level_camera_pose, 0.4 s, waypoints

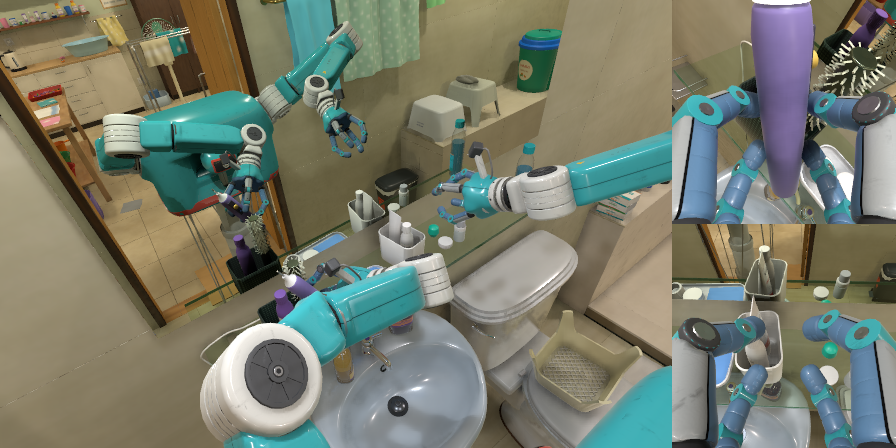R 173 459 634, -52 47 71, 76 63 15, 40, tips 0 -26 123, 26 0 123, 0 27 123, -27 0 123. L -97 516 443, -83 46 31, -23 -80 55, 40, tips 0 28 123, 26 0 122, 0 -25 123, -25 0 123. Camera 679, -7 62 78, 99 12 0
R543615409448547571576563515040t500500500i500500500m500500500r500500500 L476629361417546531477420555040t500500500i500500500m500500500r500500500

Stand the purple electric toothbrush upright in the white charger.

L482635376417520553520424561025t500489496i484502494m501514494r515502494
